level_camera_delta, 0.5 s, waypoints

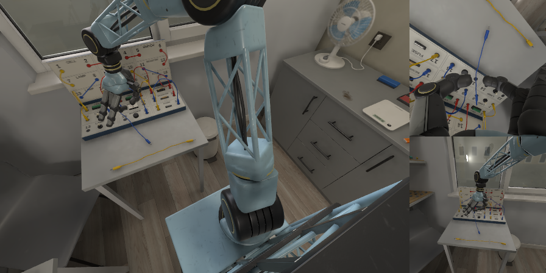R -339 526 564, -3 100 -5, -51 -6 -86, 21, tips 0 -24 157, 30 125 157, 0 20 160, -30 118 163. Base. Camera 693, 0 80 60, 100 0 0

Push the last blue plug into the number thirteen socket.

R505513491495502493496t500502500i500499501m500498500r500506495 B500500500
